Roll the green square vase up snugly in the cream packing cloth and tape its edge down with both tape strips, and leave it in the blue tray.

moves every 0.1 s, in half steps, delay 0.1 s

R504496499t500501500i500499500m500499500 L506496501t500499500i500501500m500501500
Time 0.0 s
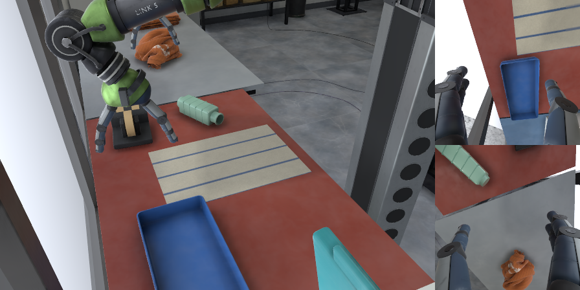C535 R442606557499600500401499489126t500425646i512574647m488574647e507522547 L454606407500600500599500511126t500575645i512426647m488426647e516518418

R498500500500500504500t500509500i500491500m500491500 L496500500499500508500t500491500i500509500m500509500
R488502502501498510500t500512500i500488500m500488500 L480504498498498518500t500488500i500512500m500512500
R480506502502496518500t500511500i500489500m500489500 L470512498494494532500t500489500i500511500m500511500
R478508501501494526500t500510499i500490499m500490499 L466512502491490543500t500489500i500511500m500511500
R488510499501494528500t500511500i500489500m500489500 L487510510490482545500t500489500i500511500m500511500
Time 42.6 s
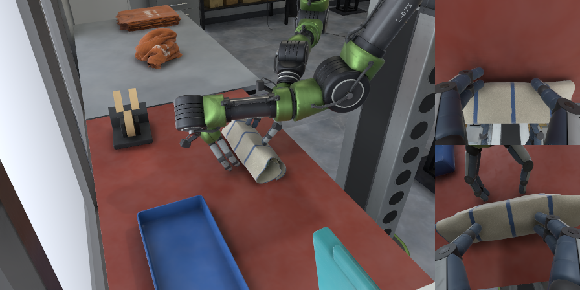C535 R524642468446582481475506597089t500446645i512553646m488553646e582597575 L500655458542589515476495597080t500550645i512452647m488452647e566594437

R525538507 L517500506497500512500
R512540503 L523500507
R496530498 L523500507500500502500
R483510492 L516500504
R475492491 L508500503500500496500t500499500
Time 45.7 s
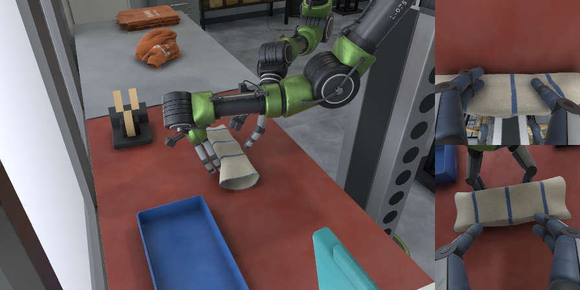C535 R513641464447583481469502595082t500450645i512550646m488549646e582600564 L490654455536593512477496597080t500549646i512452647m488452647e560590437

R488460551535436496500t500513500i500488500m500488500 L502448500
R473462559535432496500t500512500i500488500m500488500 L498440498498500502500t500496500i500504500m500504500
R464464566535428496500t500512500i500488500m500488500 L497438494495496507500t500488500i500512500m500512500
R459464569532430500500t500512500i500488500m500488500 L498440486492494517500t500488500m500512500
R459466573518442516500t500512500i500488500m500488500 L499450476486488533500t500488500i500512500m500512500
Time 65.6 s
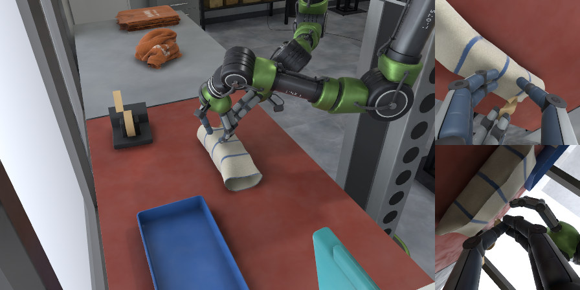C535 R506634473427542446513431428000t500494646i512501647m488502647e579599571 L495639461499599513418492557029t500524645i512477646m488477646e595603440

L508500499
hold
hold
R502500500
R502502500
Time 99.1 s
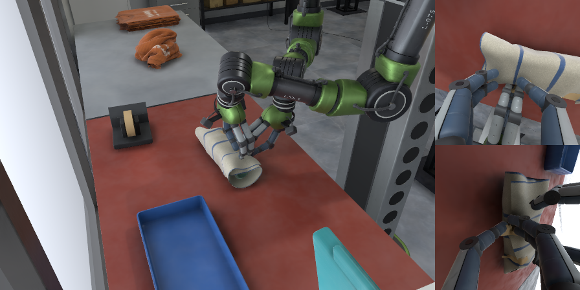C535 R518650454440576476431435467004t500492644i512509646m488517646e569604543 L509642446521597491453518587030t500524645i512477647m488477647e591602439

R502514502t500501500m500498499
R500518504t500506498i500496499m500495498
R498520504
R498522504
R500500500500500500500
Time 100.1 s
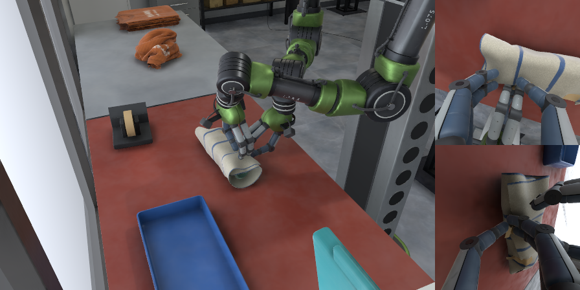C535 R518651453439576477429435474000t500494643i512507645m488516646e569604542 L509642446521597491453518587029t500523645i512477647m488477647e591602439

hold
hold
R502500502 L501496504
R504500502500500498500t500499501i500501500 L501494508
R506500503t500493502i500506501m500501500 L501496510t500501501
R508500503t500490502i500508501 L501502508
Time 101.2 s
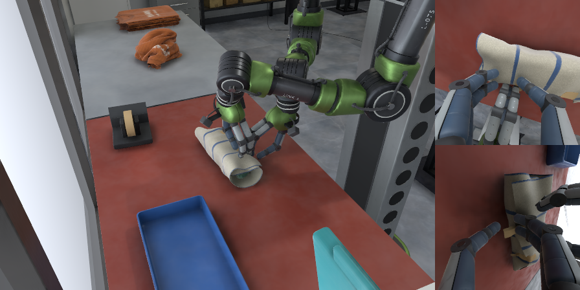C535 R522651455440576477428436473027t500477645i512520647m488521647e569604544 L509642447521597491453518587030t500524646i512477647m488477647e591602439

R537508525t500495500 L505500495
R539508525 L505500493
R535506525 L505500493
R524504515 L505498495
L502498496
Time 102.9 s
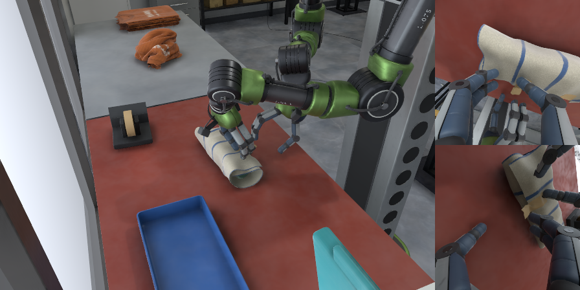C535 R530647463447583481415449514072t500455645i512543647m488545646e574603556 L510642447534594503446517583029t500524646i512477647m488477647e585601438

R466466514469566472500 L502506502t500501500
R464472514471568472500
R462480511471568472500
R459488509473570474500
R455496505475570475500 Lt500503501
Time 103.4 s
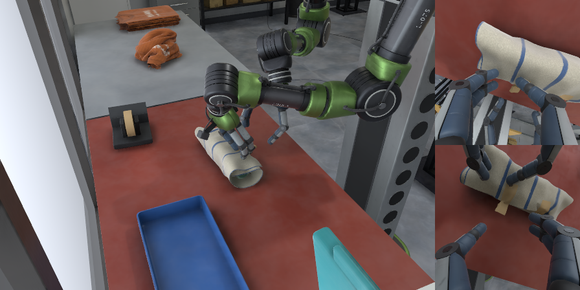C535 R523641466458590485428477565072t500455645i512543647m488544646e578602558 L510643447537593506445517582028t500522645i512477647m488477647e584600437

R453504502477570475500
R458512501480564479500 Lt500504501
R468520500486550484500
R478528499491534491500 Lt500505501
R488532501
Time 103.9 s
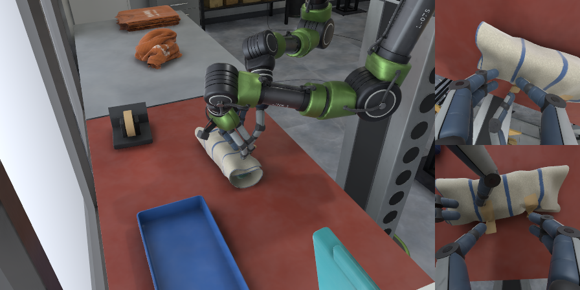C535 R513643466468594489466500594072t500455645i512543647m488544646e579602556 L510643447537593506445517582028t500522645i512477647m488477647e584600437

R494534501498506498500 L504504500
R498534500 Lt500505501
R500532500
R500532500
R498526500500500502500
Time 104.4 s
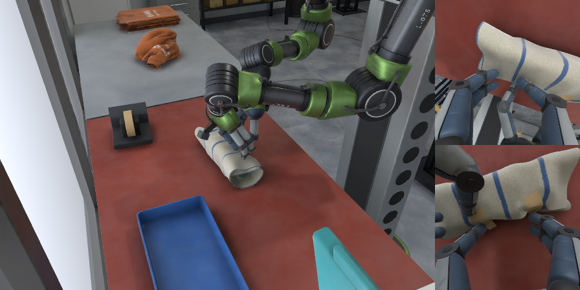C535 R512650466470595489474503596072t500455645i512543647m488544646e579602555 L510643447537593506445517582029t500523645i512477647m488477647e584600437

R494518497 Lt500505502
R492508497
R494504497
R500504500
R506506503
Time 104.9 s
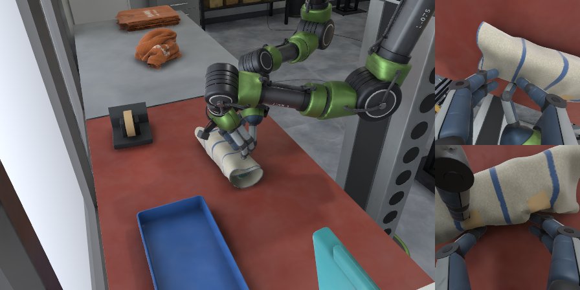C535 R510654466470595489474503596072t500455645i512543647m488544646e579602554 L510643447537593506445517582029t500524645i512477647m488477647e584600437

R508508503
R506512503
R500512500 Lt500505502
R494508497
R492504497 Lt500506501
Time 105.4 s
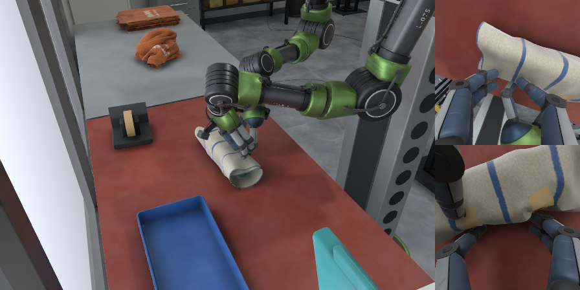C535 R511656466469595489473503596072t500455645i512544647m488544646e579602555 L510643447537593506445517582029t500524646i512477647m488477647e584600437

hold
hold
hold
hold
R513494506t500495500i500504500m500503500
R527488509497502506500t500494500 L502502500
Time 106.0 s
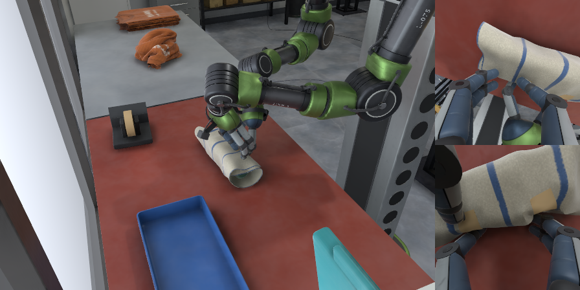C535 R510656466470595489473503596071t500455645i512544647m488544646e579602554 L510643447537593506445517582030t500525645i512477647m488477647e584600437

R535480510494502517500t500495500i500504500 L502486500
R535472510488504531500t500498500m500502500 L499470496
R533468508485504540500 L494458481t500502501
R531466508482504544500t500501500 L488456464t500497500
R526468505485504540500 L486464454t500495499
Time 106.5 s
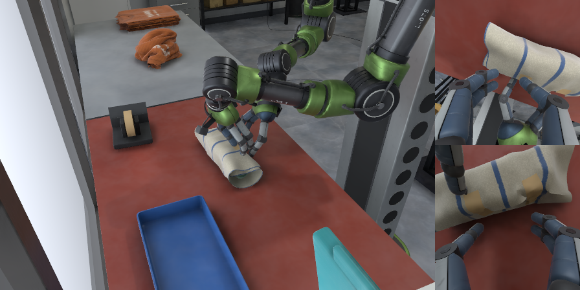C535 R516651468452586484475505597080t500450645i512548647m488547646e584600565 L509638445537593506445517582035t500529647i512477647m488477647e583600437

R520474504486502533500 L485472456
R512484501491500521500 L492484469
R508492501
R504496500498500504500
hold
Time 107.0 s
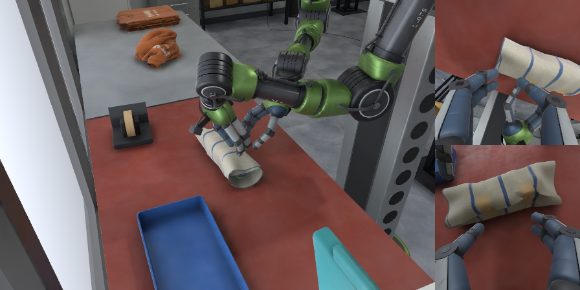C535 R519647468437575478475507597079t500451645i512548647m488548646e583596576 L506633438537593506445517582030t500524646i512477647m488477647e578599435

hold
R500498500512488501500t500497500i500503500m500503500 L505498495500500502500
R500492500524476505500 L507496489500500504500
R498486498537458507500i500503500 L510496485499502506500
R499482496547444508500 L510494481499504508500
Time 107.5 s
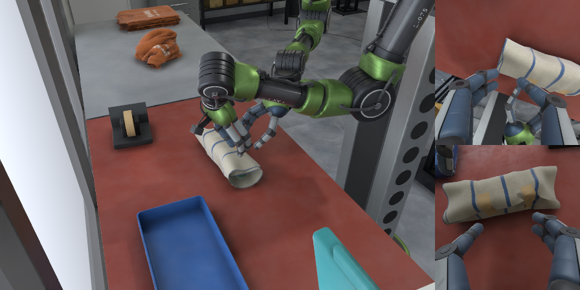C535 R519646468437575479467499594084t500449645i512550647m488550646e583597576 L507633437536593506445516582030t500524646i512477647m488477647e579599434

R499478496554434507500 L511492479499504508500
R499478496556430507500 L513492475499504510500
R498478498556428507500 L516492472499504510500
R496478498556426507500 L518492470499506512500
R496476500556426507500 L520490468499506512500
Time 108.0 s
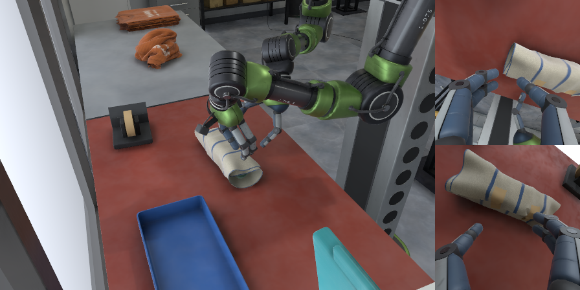C535 R518642468443579480428463559085t500448645i512551647m488550646e582600565 L509632431529595504446513583030t500524646i512477647m488477647e583600434

R496476500554426507500 L522488468498506514500
R496478501547428512500 L528490471498508514500
R496478501538430519500 L531492474498508516500
R498480502522432531500 L537494476498508516500
R500482502509432539500 L541494479498506518500
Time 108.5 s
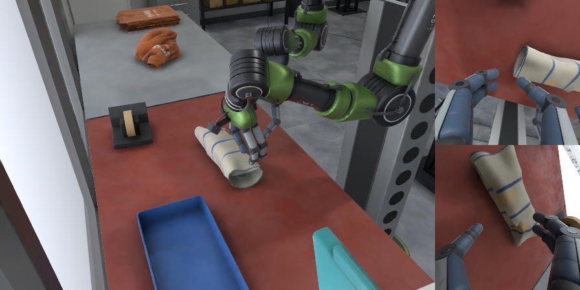C535 R517637467446581477417444497085t500448645i512551647m488550646e575603553 L515630425519598501450508586030t500524646i512477647m488477647e590602434

R498484504517426538500 L544494483498508518500
R496484501534420536500 L544496487496508516500
R492486497543418540500 L544498489496508514500
R490490497543416546500 L543500491496508514500
R490492497543414546500 L545498492496508514500
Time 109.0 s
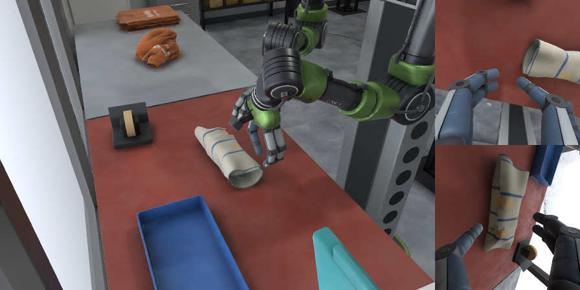C535 R516634467444571458454431444085t500448645i512551647m488550646e575603556 L523629421506600499454504589030t500524646i512477647m488477647e601603437

R490492499549416542500 L547498496497508512500
R488492497560418538500 L547498496497508512500
R487494494569424531500 L545500495497506512500
R483496492572428523500 L543500495496506514500
R483498490572430517500 L539500495497506512500
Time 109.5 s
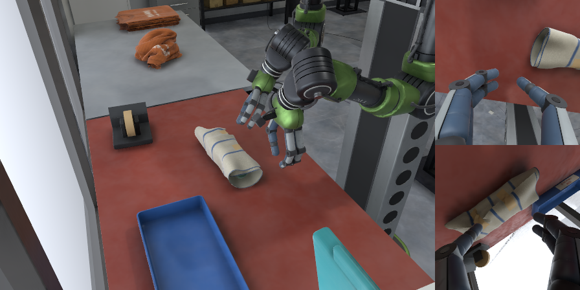C535 R513632466452575455519459411085t500448645i512551647m488550646e573603555 L533629420496600496459502591030t500524646i512477647m488477647e613603442

R481498490571436509500 L537500495497506512500
R481498490570442503500 L533498496497506510500
R481498490565448492500 L531498498497504508500
R481498490562448486500 L526500499499504508500
R481500492552440488500 L522500499499504506500
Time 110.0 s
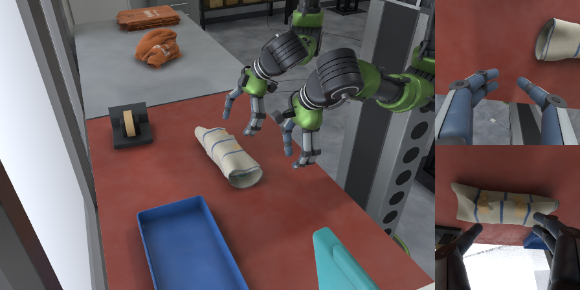C535 R509633464466592480562506421085t500448645i512551647m488550646e568604541 L540629418488599494462501593030t500524646i512477647m488477647e622602448

R481500494539426495500 L518500498499502506500
R480500496530416500500 L516498500498502504500
R482498496524412501500 L514498502
R482500496522412499500
R483500494522412499500
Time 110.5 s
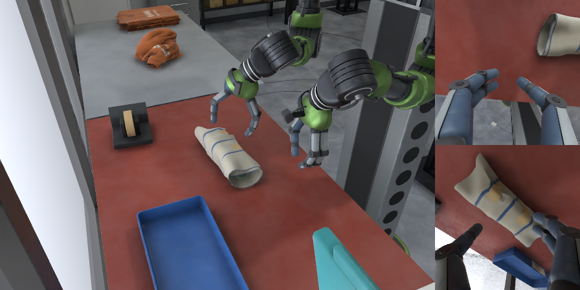C535 R505633462477597491594519472085t500448645i512551647m488550646e567604538 L544629418484599494464500593030t500524646i512477647m488477647e626601452

R481500494520416498500
R483500494516422500500
R486498496512438499500
R492498497508454501500 L502498502500500502500
R496498500504474500500
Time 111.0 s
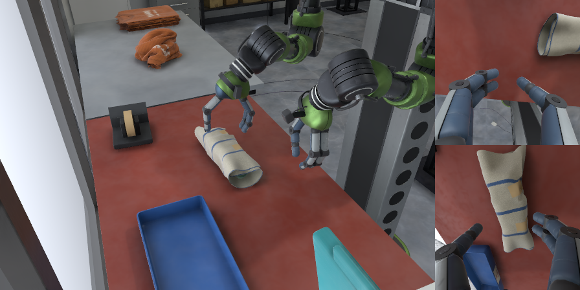C535 R501633460483598494593518531085t500448645i512551647m488550646e568604542 L544629418484599494464500593030t500524646i512477647m488477647e626601452

hold
hold
hold
hold
R502522502
R502544502
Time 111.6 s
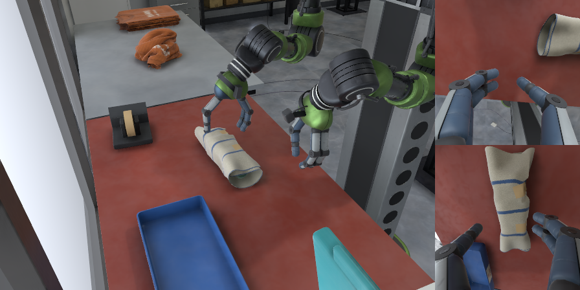C535 R500633460484598493591518539085t500448645i512551647m488550646e568604542 L544629418483598493464500593030t500524646i512477647m488477647e626601452

R504560502
R502560502
R502558502
R502556502
R502552500
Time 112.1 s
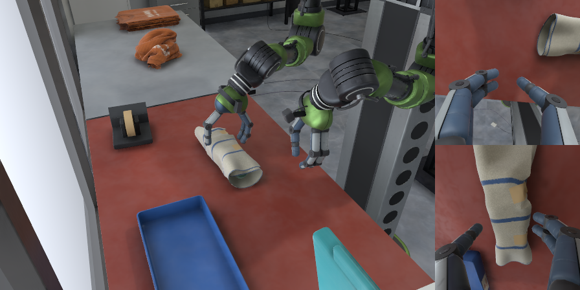C535 R500645460484598493591518538085t500448645i512551647m488550646e570604544 L544629418484598493464500593030t500524646i512477647m488477647e626601452

R502544500
R502528502
hold
R502504502
Rt500504500i500496500m500495500
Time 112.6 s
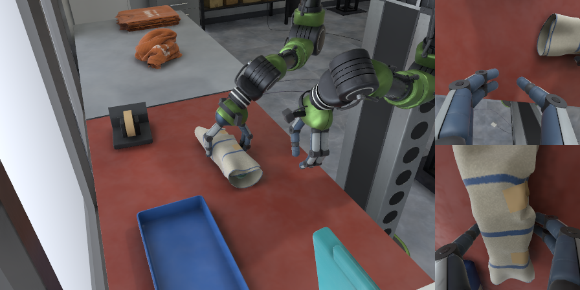C535 R500653460484598493591518538085t500448645i512551647m488550646e570604545 L544629418484598493464500593030t500524646i512477647m488477647e626601452

Rt500505500i500495500m500494500
Rt500505500i500495500
Rt500505500i500495500m500494500
Rt500505500i500495500m500494500
Rt500505500i500495500
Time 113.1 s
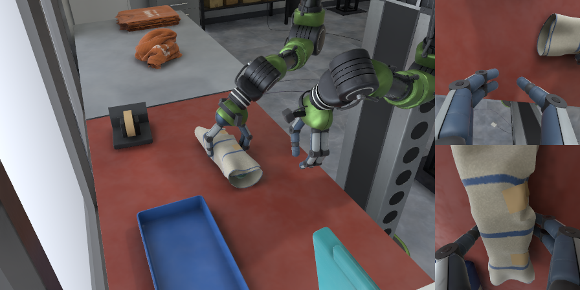C535 R500653460484598493591518538075t500453645i512546647m488545646e570604545 L544629418484598493464500593030t500524646i512477647m488477647e626601452

Rt500505500i500495500m500495500
Rt500505500i500495500m500495500
Rt500505500i500495500m500495500
Rt500505500i500495500m500495500
Rt500505500i500495500m500495500
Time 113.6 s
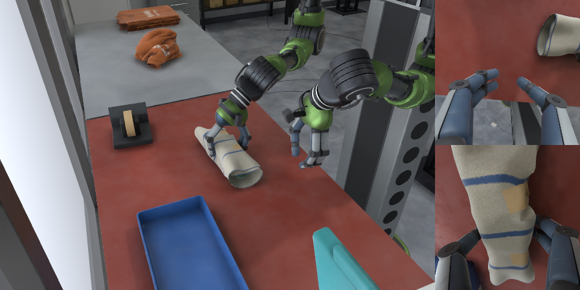C535 R500653460484598493591518538061t500460645i512539647m488537646e570604545 L544629418484598493464500593030t500524646i512477647m488477647e626601452

Rt500505500i500495500
Rt500501500i500495500
Ri500495500m500495500
Ri500495500
Rt500501500i500495500m500495500
Rt500501500i500494500m500499500
Rt500501500
Rt500501500
Ri500494499
Rt500501500
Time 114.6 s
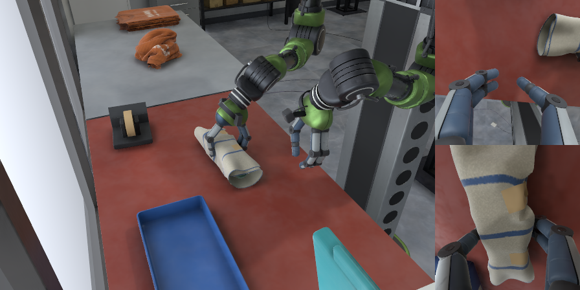C535 R500653460484598493591518538058t500459646i512533647m488535647e570604545 L544629418484598493464500593030t500524646i512477647m488477647e626601452

Rt500500499i500493499
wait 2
Rt500501500
Ri500494499
Ri500498499
Rt500512499i500491498m500492499
Rt500522496i500483495m500484496
Rt500530493i500476493m500478495
hold
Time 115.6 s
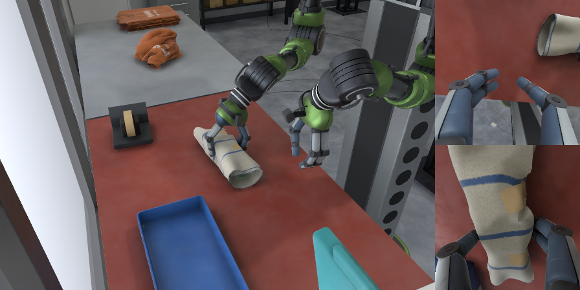C535 R500653460484598493591518538056t500459645i512532647m488534646e570604545 L544629418484598493464500593030t500524646i512477647m488477647e626601452

Rm500478495
hold
R502500500500500500500
hold
Ri500474493
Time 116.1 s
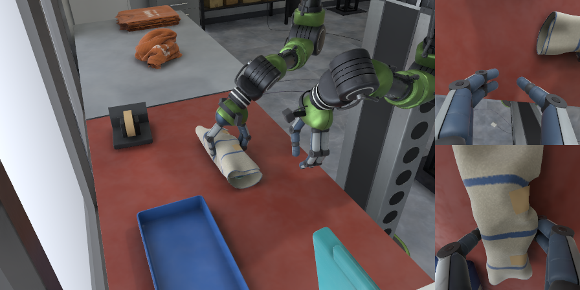C535 R501653460484599493591517539055t500461644i512533647m488534646e570604545 L544629418483598493464500593030t500524646i512477647m488477647e626601452

R500500502
R500490502
R500466502
R496442498
R487424488500504500500m500477494
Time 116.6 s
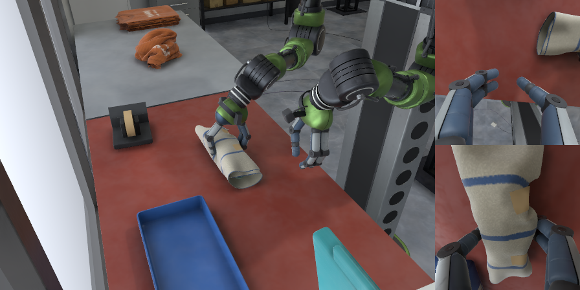C535 R500651460484599493591517539055t500461644i512533647m488534647e570604544 L544629418484598493464500593030t500524646i512477647m488477647e626601452

R473420474500508500500t500527493
R451426456500512500500
R431438441500516500500 L502500500
R418452431500518500500
R412462427500520500500
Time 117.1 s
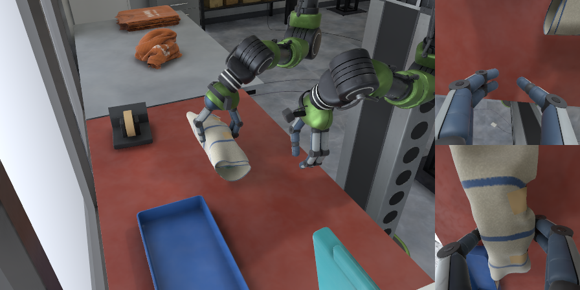C535 R493637454484599495593517533055t500461644i512532647m488534647e563603533 L544629418483598493464500593030t500524646i512477647m488477647e626601452

R413476425498520502500
R413484425498520502500
R413492425500520502500
R411492424500520502500
R413494425500520502500
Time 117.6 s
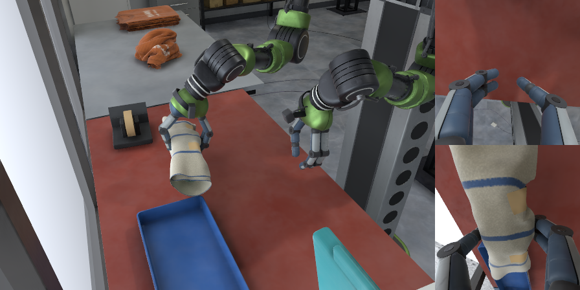C535 R473632437484599497597516518055t500461644i512532647m488534647e547596512 L544629418484598493464500593030t500524646i512477647m488477647e626601452

R420494432498518502500
R436494446498514502500
R458494465498510502500
R480494483
hold
